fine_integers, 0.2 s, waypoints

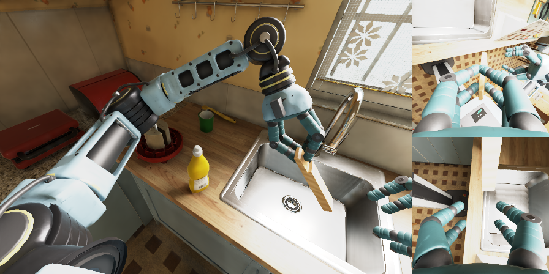R 380 -173 1202, 1 52 -85, 100 0 1, 53, tips 19 -35 131, 19 34 131, -19 35 131, -19 -35 131. L 422 -17 1251, -20 -59 -78, 0 -80 60, 0, tips 19 3 130, 19 -6 131, -19 -8 130, -19 12 131. Base. Head 29 41. Camera 127 39 1492, 65 37 -66, 49 -87 0
37970,-17307,120248,-19178,-19145,-5480,5334,1915,-3512,13067,1857,3442,13077,-1857,3459,13075,-1857,-3477,13062,42204,-1655,125059,24872,-909,-2538,0,1875,308,12966,1857,-632,13054,-1857,-770,13031,-1857,1183,13058,0,0,0,5133,7198

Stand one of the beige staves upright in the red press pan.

35404,-22430,118447,-21657,-21636,-1279,5397,1913,-3566,13057,1857,3484,13079,-1857,3472,13078,-1857,-3517,13064,43221,3832,126273,25636,-1079,-2603,0,1872,-1892,11538,1857,2605,10620,-1857,2557,10665,-1857,-2307,10775,-19,-6,-7,5127,7198
